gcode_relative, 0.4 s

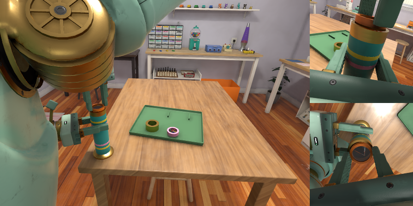R 336 -255 946, 0 0 -100, 42 -91 0, 40. L 337 -265 877, 9 -100 0, -100 -9 0, 48. Camera -165 -269 1192, 84 -29 -45, -32 -95 2

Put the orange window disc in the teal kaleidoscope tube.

T1 G91 G1 X-0.4 Y0.7 Z-3.2 A0.0 B0.0 C0.0 S37.3
T2 G91 G1 X0.0 Y0.0 Z0.0 A0.0 B0.0 C0.0 S42.8
